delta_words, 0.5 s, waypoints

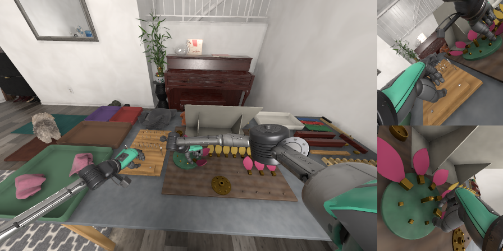R 40 547 436, 23 96 -14, 62 -4 78, 19, tips 15 22 124, 15 69 125, 7 44 68, -10 41 60, -22 40 54. L -227 511 386, 14 91 40, -31 42 -85, 15, tips 15 -31 125, 21 -62 126, 4 -62 126, -12 -62 122, -28 -65 109. Base. Camera 591, 1 60 80, 100 -2 0

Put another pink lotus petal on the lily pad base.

R right 8 up 47 near 2 cw 2 close 2t500501501i500500500m500500505r500499505l500499504 L right 0 close 1t500500500i500500500m500500500 B500500500
